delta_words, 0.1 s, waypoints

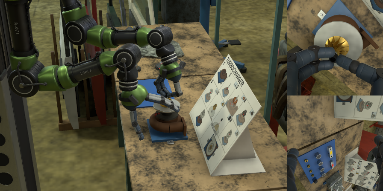R 28 807 1309, 64 76 -11, 76 -63 13, 126, tips 0 -75 146, 12 74 147, -12 74 147. L 71 875 1601, -11 99 10, 70 15 -70, 2, tips 0 10 128, 12 -9 131, -12 -9 131. Base. Camera 1028, -1 48 88, 100 2 0

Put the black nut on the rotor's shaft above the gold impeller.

R away 1 tipaway 0i500500500m500500500 L down 5 close 2t500496498i500503498m500503499 B500500500
